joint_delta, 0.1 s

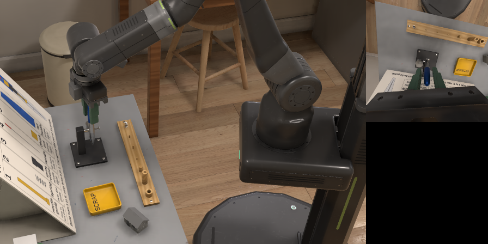R joints -21 37 80 0 63 164, 568 121 938, 0 0 -100, -60 80 0, 26. Torso joints 419. Camera 308 1238 1991, 2 -73 -69, -100 -7 5

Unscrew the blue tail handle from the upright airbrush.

R500502499500500500474
